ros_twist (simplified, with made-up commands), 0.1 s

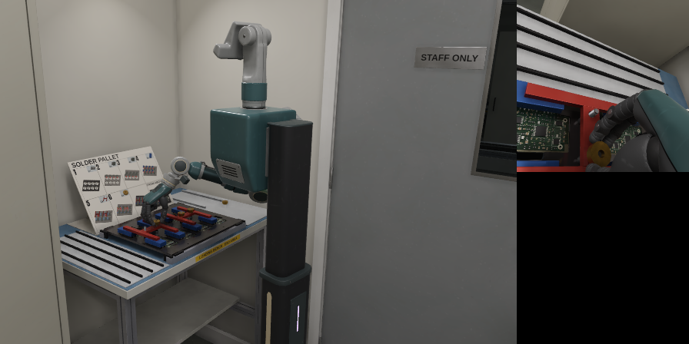R 462 84 77, -1 -1 -100, 28 96 -1, 21, tips 13 26 124, 24 60 126, 6 63 125, -10 43 56, -22 41 51. Base. Camera -848 903 669, 67 -70 -26, -71 -70 2

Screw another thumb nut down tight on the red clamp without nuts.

twist: {linear: {x: 0.006, y: 0.004, z: 0.000}, angular: {x: 0.01, y: -0.02, z: -2.07}}
gripper: {position: 0.006}
thumb: {thumb_x: 0.000, thumb_y: 0.000, thumb_z: 0.000}
index: {index_x: 0.000, index_y: 0.000, index_z: 0.000}
middle: {middle_x: 0.000, middle_y: 0.000, middle_z: 0.000}
ring: {ring_x: 0.000, ring_y: -0.002, ring_z: 0.010}
little: {little_x: 0.000, little_y: 0.000, little_z: 0.000}
cmd_vel: {linear: {x: 0.000, y: 0.000}, angular: {z: 0.00}}
